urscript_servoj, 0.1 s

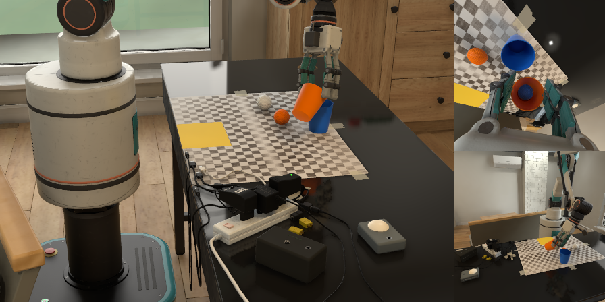R joints 15 36 135 -24 92 132, 588 -261 844, -14 -38 -91, 54 -80 25, 65. Torso joints 5. Camera 93 -1889 1445, 15 90 -41, 99 -16 0
servoj([0.2696, 0.6249, 2.3627, -0.4216, 1.6048, 2.3120])
rq_move(118)
set_torso([0.005])

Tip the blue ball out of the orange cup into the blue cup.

servoj([0.2261, 0.6693, 2.3676, -0.5164, 1.6798, 2.2463])
rq_move(141)
